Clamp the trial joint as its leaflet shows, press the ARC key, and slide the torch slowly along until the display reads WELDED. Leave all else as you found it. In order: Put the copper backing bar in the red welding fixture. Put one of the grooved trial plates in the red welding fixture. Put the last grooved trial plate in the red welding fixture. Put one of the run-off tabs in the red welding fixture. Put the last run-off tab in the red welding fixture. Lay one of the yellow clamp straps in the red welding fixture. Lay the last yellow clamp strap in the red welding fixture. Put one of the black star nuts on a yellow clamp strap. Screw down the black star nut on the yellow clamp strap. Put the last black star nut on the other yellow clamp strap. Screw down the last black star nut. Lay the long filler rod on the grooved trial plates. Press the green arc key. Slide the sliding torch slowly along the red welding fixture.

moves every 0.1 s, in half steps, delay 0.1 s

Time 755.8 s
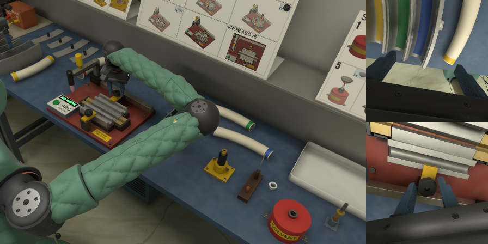C543 R443729529500600500400500498040e526672433 L301713592500600500579500439110e208712526

R501498496500496500500
hold
hold
R499498498500500500460
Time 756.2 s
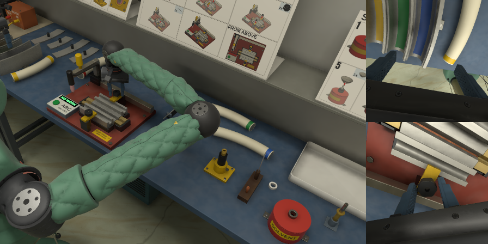C543 R443729529500600500400500494040e526672433 L301713592500600500580500439110e208712526

hold
hold
hold
R501496496500508500500
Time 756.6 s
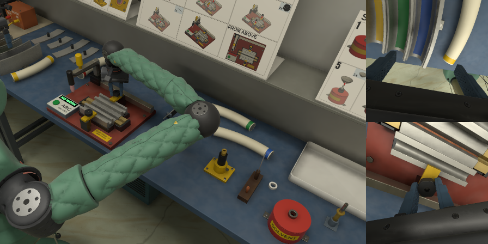C543 R443729529500600500400500494030e526672433 L301713592500600500579500439110e208712526

R501496496500546500500e493486504
R501496496500586500500
R501496496500606500500e484466504
R501496498500614500500
